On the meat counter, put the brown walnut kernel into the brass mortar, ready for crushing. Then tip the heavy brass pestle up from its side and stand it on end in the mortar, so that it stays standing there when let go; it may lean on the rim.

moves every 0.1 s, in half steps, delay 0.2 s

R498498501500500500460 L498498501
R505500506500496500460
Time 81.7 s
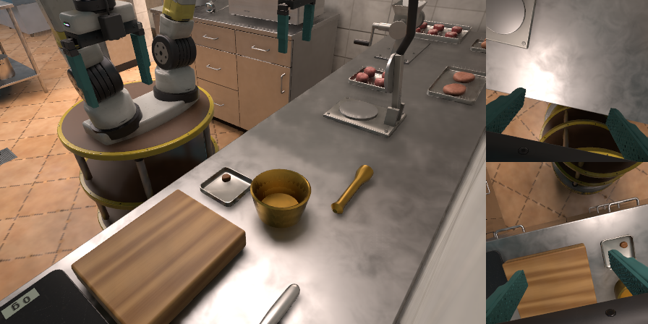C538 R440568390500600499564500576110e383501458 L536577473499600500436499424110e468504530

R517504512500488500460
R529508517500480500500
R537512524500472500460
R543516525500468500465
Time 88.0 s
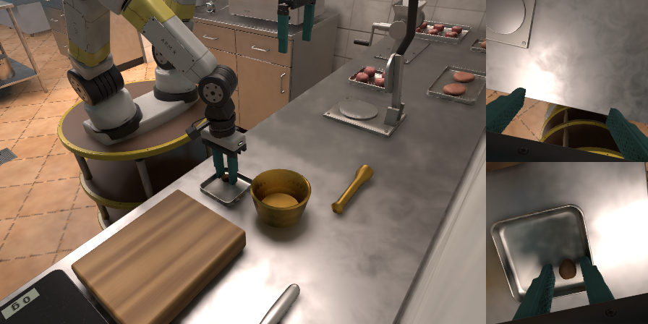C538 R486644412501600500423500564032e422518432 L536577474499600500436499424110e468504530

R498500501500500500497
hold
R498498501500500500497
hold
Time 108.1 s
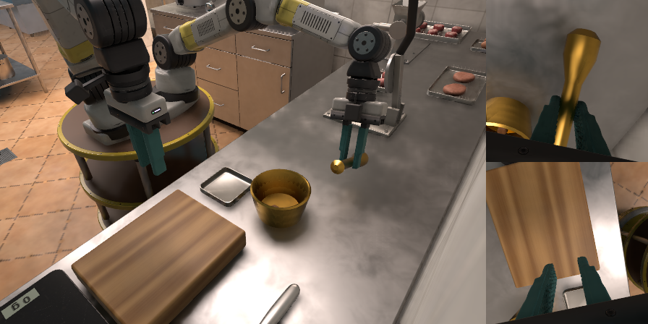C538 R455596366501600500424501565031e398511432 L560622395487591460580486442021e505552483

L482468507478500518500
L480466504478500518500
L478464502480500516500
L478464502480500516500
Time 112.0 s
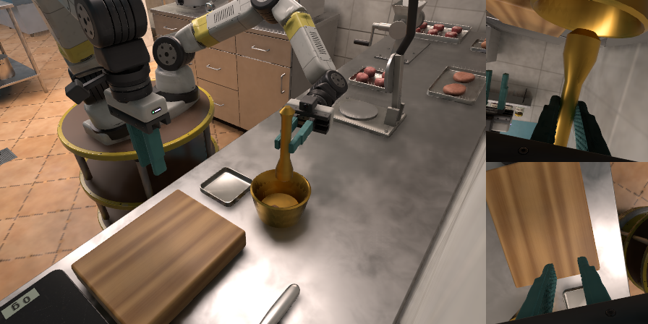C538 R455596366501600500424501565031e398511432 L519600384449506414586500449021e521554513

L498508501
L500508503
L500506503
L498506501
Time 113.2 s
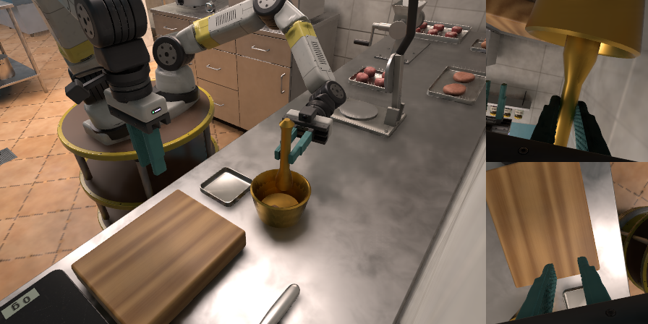C538 R455596366501600500424501565031e398511432 L520607384449506414586500449021e523559513

L500508503
L498508501
L498508501
L498508501
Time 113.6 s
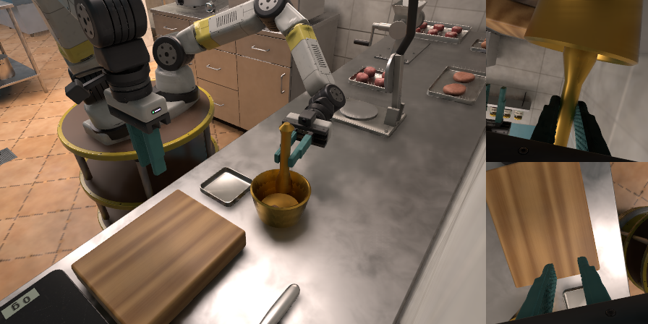C538 R455596366501600500424501565031e398511432 L520609384449506414586500449021e524560512

L500508503
L500508503
L500508503
L500508503
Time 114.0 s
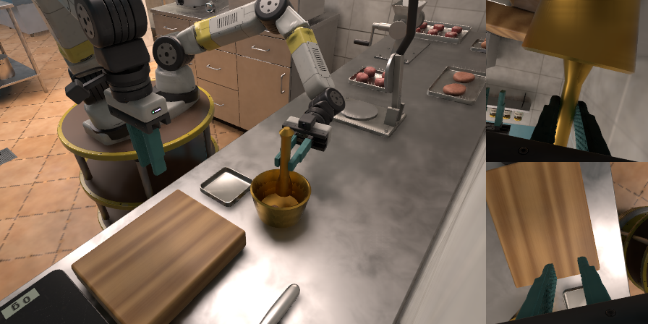C538 R455596366501600500424501565031e398511432 L520612384449506414586500449021e524562512

L500508503
L500508503
L500508503
L498508501
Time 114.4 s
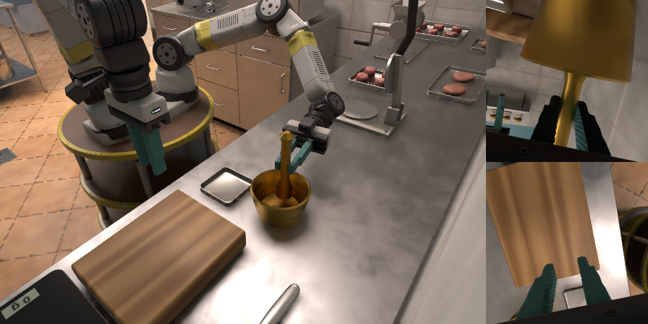C538 R455596366501600500424501565031e398511432 L520614384449506414586500449021e525564512

L498506501
L498502501
L498500501
L498500501
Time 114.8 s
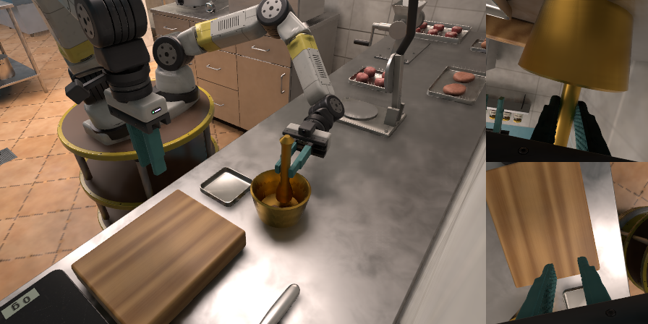C538 R455596366501600500424501565031e398511432 L520617384449506414586500449021e525565511

L498500501
L498500501
L496502501
L496502501
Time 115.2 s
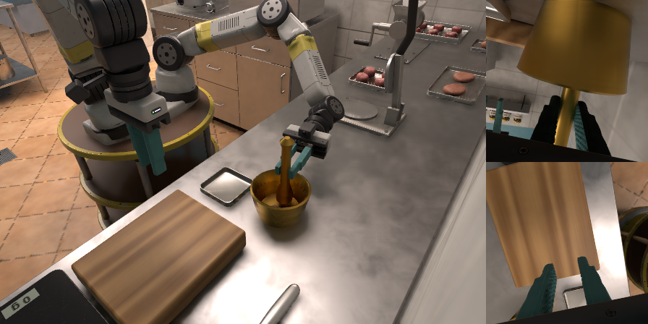C538 R455596366501600500424501565031e398511432 L520618384449506414586500449021e526566511

L498502501
L500502503
L500502503
L498504501
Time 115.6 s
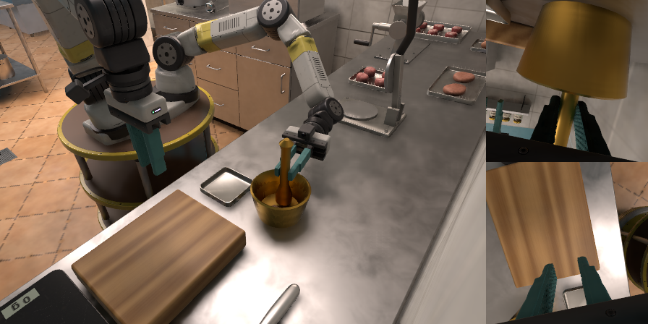C538 R455596366501600500424501565031e398511432 L520619384449506414586500449021e526566511

L498498501
hold
hold
hold
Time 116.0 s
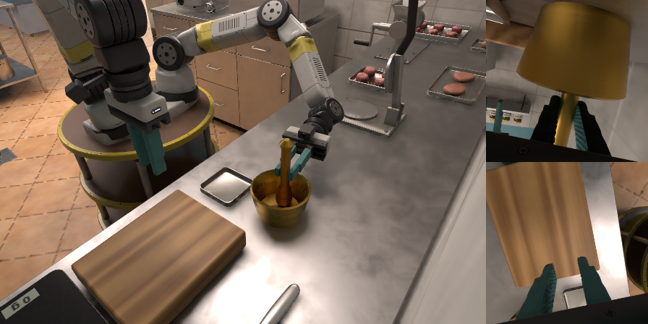C538 R456596366501600500424501565031e398511432 L520619384449506414586500449021e526567511

hold
hold
L498498501500500500508
hold
L498498501500500500515
hold
L498498501500500500506
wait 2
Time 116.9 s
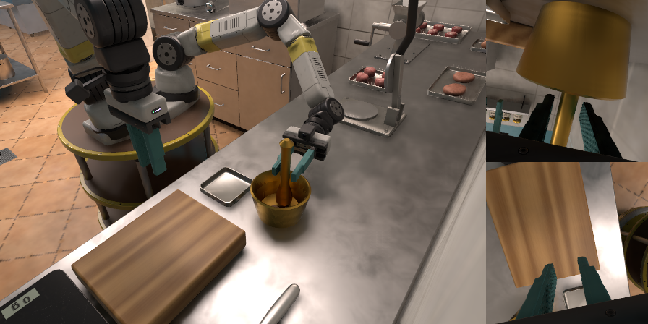C538 R455596366501600500424501565031e398511432 L520618384449506414586500449036e526567511

hold
hold
hold
L497498503499500498509
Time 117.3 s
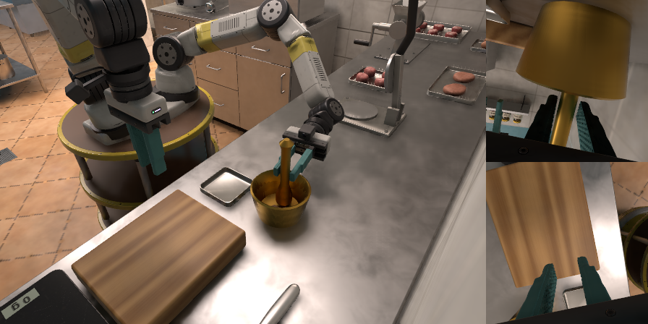C538 R455596366501600500424501565031e398511432 L520619384449506414586500449028e526567511

hold
hold
hold
hold
hold
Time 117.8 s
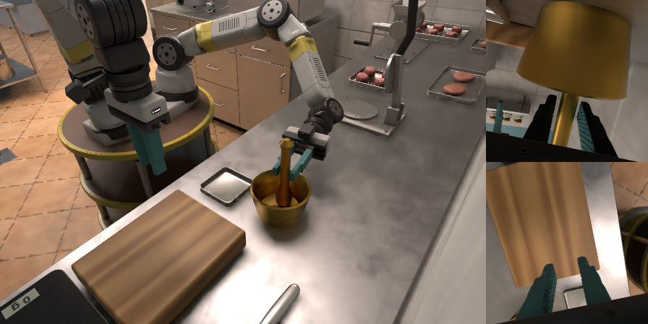C538 R455596366501600500424501565031e398511432 L520618384449506414586499449038e526567511

L500500503500500500517
hold
L498498501
hold
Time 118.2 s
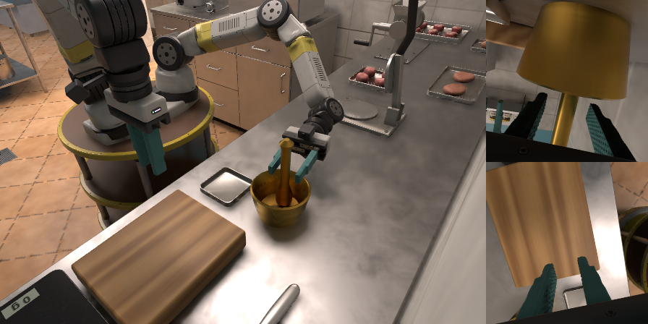C538 R455596366501600500424501565031e398511432 L520619384449506414586500449054e526567511

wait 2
L508498514500500500540
L518494529500500500540
L524490545500500500540
L526486554500500500540
L523482551506500495540
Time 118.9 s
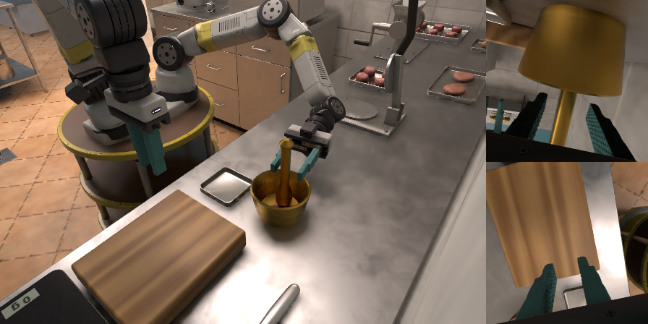C538 R456596366501600500424501565031e398511432 L522618387449506414586500449054e526566513

L519482546512500490540
L514476546517500486540
L512472550520500484528
L508466548522502482500
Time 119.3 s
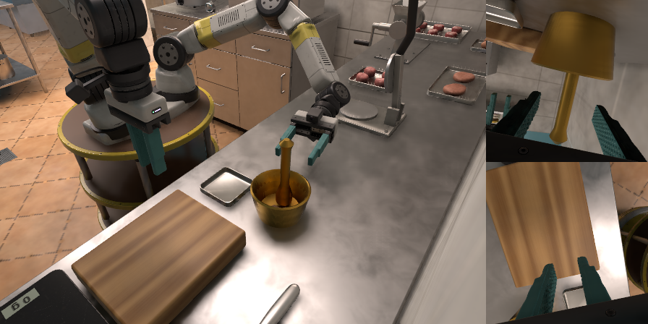C538 R455596366501600500424501565031e398511432 L527615397449512415586499449082e525558520

L505464547522502482500
L499460547521500481500
L496454547521500481500
L494448543522500482500
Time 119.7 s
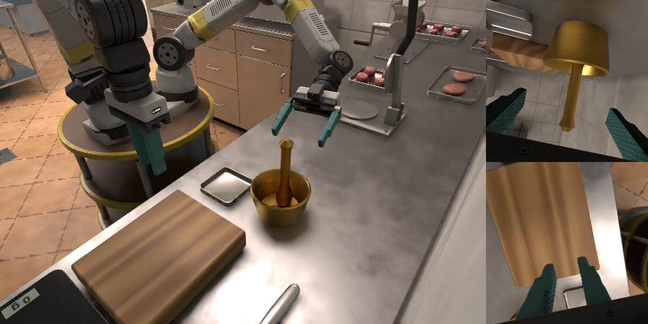C538 R456596366501600500424500565031e398511432 L530608408452532418586496448110e516541524

L490446539520502484500
L489446534519502485500
L490450529517500486500
L489458524512500490500
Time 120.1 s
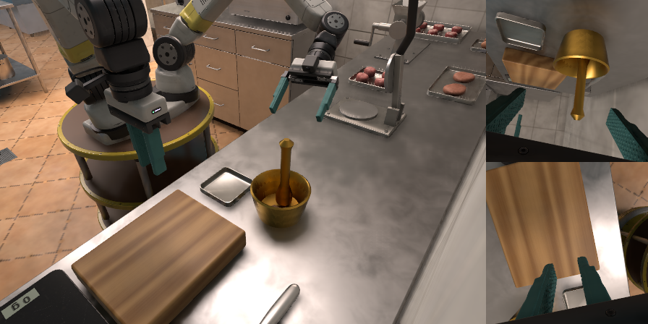C538 R455596366501600500424500565031e398511432 L529598417458550424585492448110e503525527

L488470517508502494500
L493482508505502496500
hold
hold
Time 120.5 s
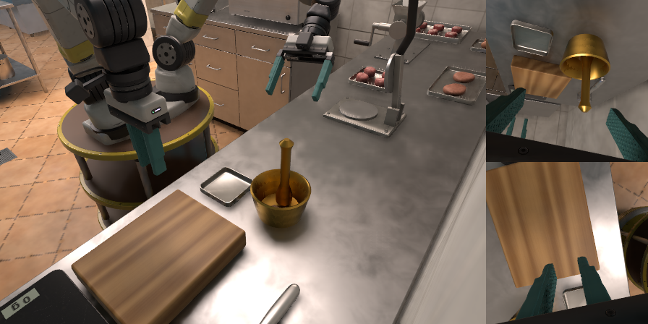C538 R455596366501600500424501565031e398511432 L527589422462560430584491447110e493517528

L497500503
hold
hold
hold
